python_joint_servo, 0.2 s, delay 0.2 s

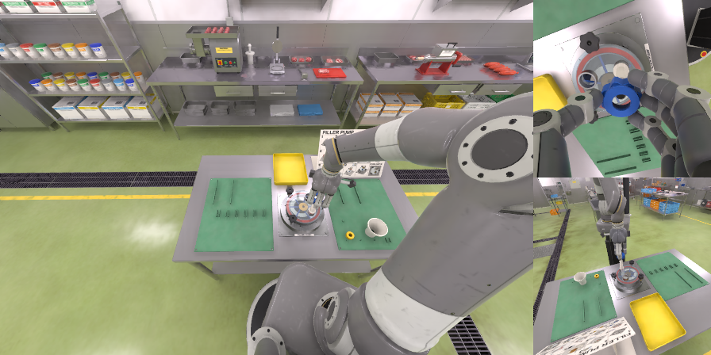R joints 6 18 29 124 -26 48 -164, 462 148 245, -1 0 -100, -100 -6 1, 47, tips 0 -37 175, 30 15 178, 0 34 178, -30 20 178. Torso joints 905. Base. Camera 8 188 910, 55 25 -80, 41 -91 0
arm.servo_j([0.107, 0.317, 0.512, 2.156, -0.451, 0.845, -2.865])
arm.gripper.move(0.047)
arm.move_thumb(0.000, -0.037, 0.175)
arm.move_index(0.030, 0.015, 0.178)
arm.move_middle(0.000, 0.034, 0.178)
arm.move_ring(-0.030, 0.020, 0.178)
torso.move(0.905)
base.move(0.000, 0.000, 0.000)

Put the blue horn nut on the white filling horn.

arm.servo_j([0.084, 0.367, 0.491, 2.170, -0.477, 0.776, -2.805])
arm.gripper.move(0.032)
arm.move_thumb(0.000, -0.026, 0.173)
arm.move_index(0.030, 0.011, 0.176)
arm.move_middle(0.000, 0.028, 0.177)
arm.move_ring(-0.030, 0.015, 0.176)
